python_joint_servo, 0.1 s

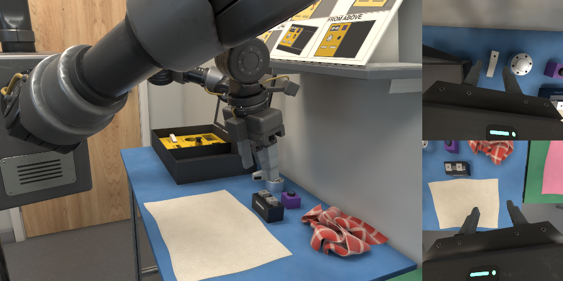R joints 148 61 -125 140 -77 15 -16, 397 -379 212, 26 0 -97, 0 -100 0, 60. L joints 100 -17 -124 46 -53 18 -40, 683 -76 60, 31 -13 -94, -39 -92 0, 46. Torso joints 644. Base. Camera 24 -784 434, 52 80 -30, 84 -54 1
right.servo_j([2.582, 1.065, -2.190, 2.439, -1.349, 0.261, -0.282])
right.gripper.move(0.060)
left.servo_j([1.748, -0.303, -2.171, 0.797, -0.930, 0.319, -0.699])
left.gripper.move(0.046)
torso.move(0.644)
base.move(0.000, 0.000, 0.000)

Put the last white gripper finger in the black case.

left.servo_j([1.736, -0.305, -2.176, 0.790, -0.924, 0.315, -0.700])
